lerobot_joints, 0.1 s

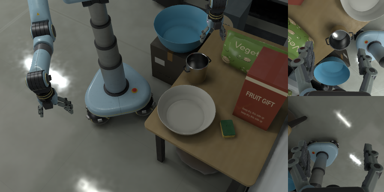R joints 53 0 52 0 -105 0, 628 -241 409, 0 0 -100, 0 -100 0, 104. L joints -4 69 100 68 -88 9, 363 540 403, 1 0 -100, 0 -100 0, 87. Torso joints 530. Camera 1344 74 1447, -57 5 -82, 19 98 -7
{"right_j1.pos": 53.2, "right_j2.pos": 0.0, "right_j3.pos": 52.2, "right_j4.pos": 0.0, "right_j5.pos": -104.6, "right_j6.pos": 0.0, "right_grip.pos": 100, "left_j1.pos": -3.8, "left_j2.pos": 69.2, "left_j3.pos": 99.9, "left_j4.pos": 68.4, "left_j5.pos": -88.4, "left_j6.pos": 9.3, "left_grip.pos": 84, "t1.pos": 530.0}

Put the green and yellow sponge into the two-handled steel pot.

{"right_j1.pos": 53.2, "right_j2.pos": 0.0, "right_j3.pos": 52.2, "right_j4.pos": 0.0, "right_j5.pos": -104.6, "right_j6.pos": 0.0, "right_grip.pos": 100, "left_j1.pos": 12.0, "left_j2.pos": 57.1, "left_j3.pos": 93.9, "left_j4.pos": 56.0, "left_j5.pos": -101.2, "left_j6.pos": 3.4, "left_grip.pos": 84, "t1.pos": 530.0}
